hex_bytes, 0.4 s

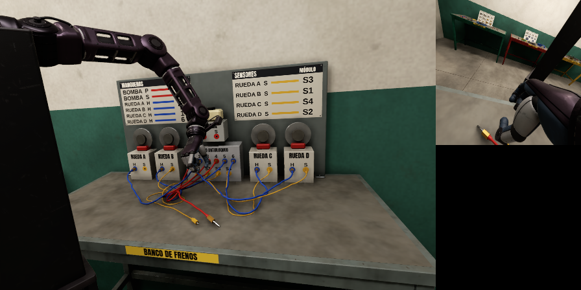R -65 246 723, 29 94 -17, -53 0 -85, 20, tips 14 16 90, 14 62 92, 5 37 62, -8 34 56, -17 33 50. Base. Camera 423, -2 22 97, 100 7 0

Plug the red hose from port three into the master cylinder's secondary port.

7668069A2800800800C02800800800800800800800800800800800800800800800800800800
